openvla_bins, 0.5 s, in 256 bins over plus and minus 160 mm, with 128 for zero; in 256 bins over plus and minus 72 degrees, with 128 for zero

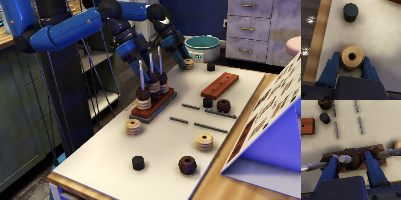R -1 -79 1002, 53 83 16, -51 47 -73, 52. L 139 -151 1292, 53 83 17, -51 47 -72, 44. Base. Camera 559, -7 -86 -50

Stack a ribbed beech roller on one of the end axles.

121 122 129 128 128 128 141 124 107 103 128 130 131 92 128 128 128
